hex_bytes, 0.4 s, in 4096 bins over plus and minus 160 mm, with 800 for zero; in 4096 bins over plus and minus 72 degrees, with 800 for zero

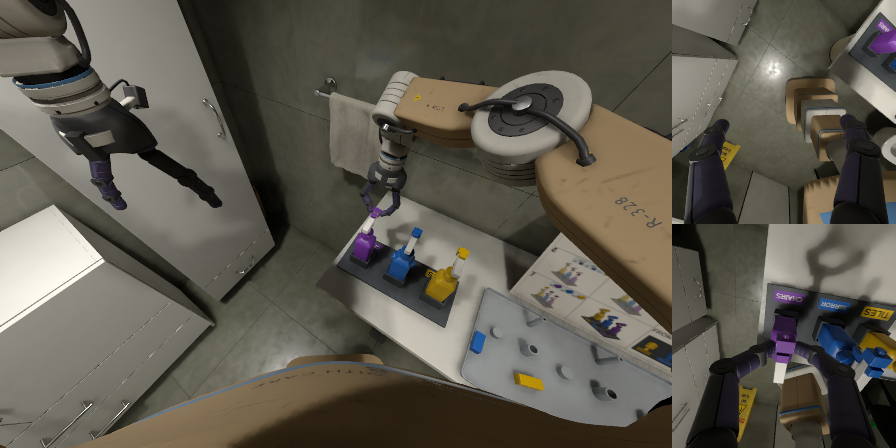R 113 471 409, -9 99 -9, 90 4 -43, 17, tips 0 -16 146, 0 18 146. L -267 258 242, 0 100 0, 100 0 3, 126, tips 0 75 146, 0 -74 147. Base. Camera 684, 0 79 61, 100 0 0

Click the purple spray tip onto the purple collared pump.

7F98028047E67FD805FBD8008008008008008007FB8087FD7FC800800000800800800800800800800800800
